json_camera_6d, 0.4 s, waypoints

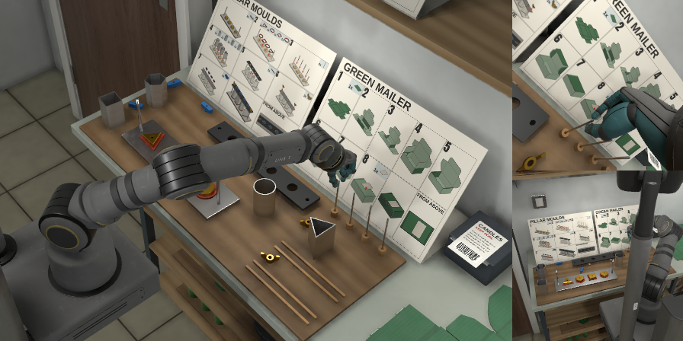R 188 22 1698, -1 70 71, 75 -46 47, 5, tips 12 27 105, 13 52 105, 5 37 62. Base. Camera 1349, 1 -70 -71
{"arm": {"position": [0.188, 0.022, 1.698], "rotation": [-0.656, -0.540, 0.527, 0.755, -0.461, 0.467], "gripper": 0.005, "thumb": [0.012, 0.027, 0.105], "index": [0.013, 0.052, 0.105], "middle": [0.005, 0.037, 0.062]}, "base": [0.000, 0.000, 0.000]}

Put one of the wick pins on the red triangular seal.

{"arm": {"position": [0.187, 0.028, 1.703], "rotation": [-0.658, -0.539, 0.525, 0.753, -0.464, 0.467], "gripper": 0.005, "thumb": [0.012, 0.026, 0.105], "index": [0.013, 0.052, 0.106], "middle": [0.005, 0.036, 0.062]}, "base": [0.000, 0.000, 0.000]}
